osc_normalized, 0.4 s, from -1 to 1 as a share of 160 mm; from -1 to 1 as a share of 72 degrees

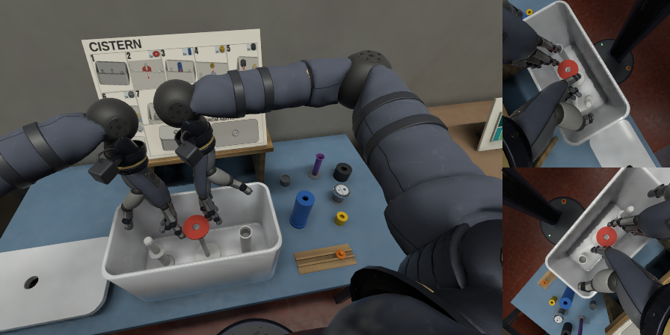R 371 -133 268, -30 -72 -63, -3 66 -75, 90, tips 14 34 127, 23 127 113, -3 150 105, -15 131 110, -36 119 90. L 418 87 235, -10 64 -76, 31 75 59, 70, tips 15 -36 124, 33 -139 102, 4 -104 126, -13 -104 122, -28 -101 104. Base. Head -26 49. Camera 120 -34 670, 59 -28 -76, -44 -90 0

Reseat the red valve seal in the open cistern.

[-0.001, -0.003, -0.019, -0.002, -0.004, 0.004, -0.92, 0.000, 0.000, 0.000, 0.000, 0.000, 0.000, 0.052, -0.007, 0.011, 0.000, 0.000, 0.000, 0.000, 0.000, 0.000, -0.001, 0.000, -0.015, 0.000, 0.000, 0.000, -0.48, 0.000, 0.000, 0.000, -0.053, 0.016, 0.015, 0.000, 0.000, 0.000, 0.000, 0.000, 0.000, 0.000, 0.000, 0.000, 0.000, 0.000, 0.000, 0.000, 0.000]
